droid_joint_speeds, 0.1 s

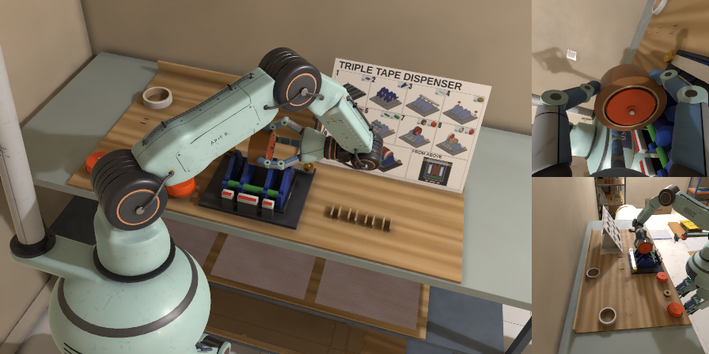R joints 43 57 82 48 111 31, 381 -152 172, -6 99 -12, -16 -13 -98, 90, tips 0 -39 146, 54 21 147, -57 24 147. Torso joints 280. Base. Camera -612 -445 1035, 69 21 -69, 32 -95 3

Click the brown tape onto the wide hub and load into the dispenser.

[0.00, 0.05, -0.03, 0.00, -0.01, -0.01, 0.47, 0.000, 0.000, 0.000, 0.000, 0.000, 0.000, 0.000, 0.000, 0.000, 0.000, 0.000, 0.000, 0.00]
